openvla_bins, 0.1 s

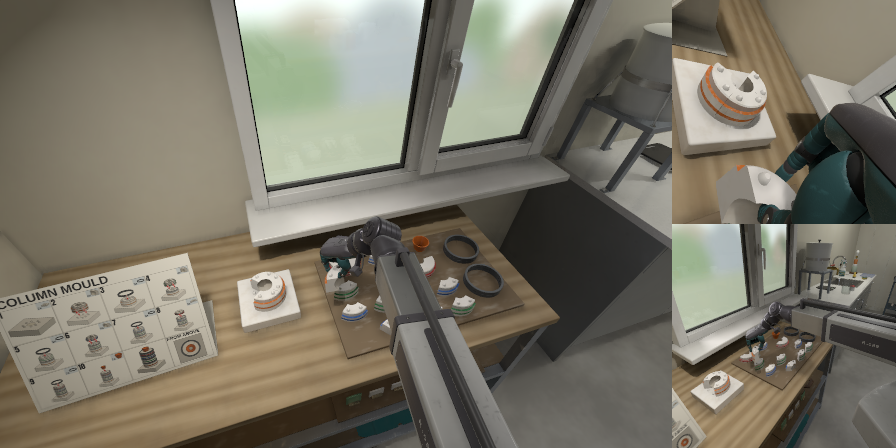R -8 130 914, -4 70 71, -86 -39 34, 5, tips 16 28 122, 16 63 122, 7 32 70, -8 28 64, -17 31 57. Base. Camera 883, 0 -74 -68

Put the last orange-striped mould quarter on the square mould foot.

109 127 127 128 118 119 0 128 128 128 128 128 128 128 128 128 128 128 128 128 128 128 128 128 128
